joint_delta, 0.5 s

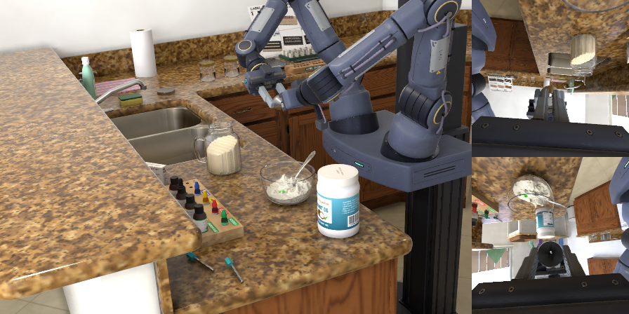R joints 12 19 21 113 47 52 67, 400 -10 235, 0 89 -46, -100 1 0, 40. L joints 15 18 19 113 45 58 65, 400 45 236, 0 -89 -46, 100 0 0, 6. Torso joints 584. Base. Camera 1148 1483 732, -35 -86 -37, -91 40 -7

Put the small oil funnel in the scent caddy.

R501501499497499503501461 L499503500495496505502521 B500500500
